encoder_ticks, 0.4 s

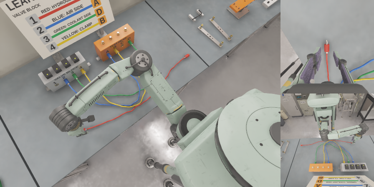R joints 5 107 -81 102 109 -95 30, 541 365 58, 0 0 -100, 94 -34 0, 38. Torso joints 581. Base. Camera 313 264 902, 22 -26 -94, -63 -78 7
2100,3269,1128,3211,3288,968,2386,38,581,0,0,2048

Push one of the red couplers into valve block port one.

2107,3245,1109,3239,3262,988,2399,38,581,0,0,2048
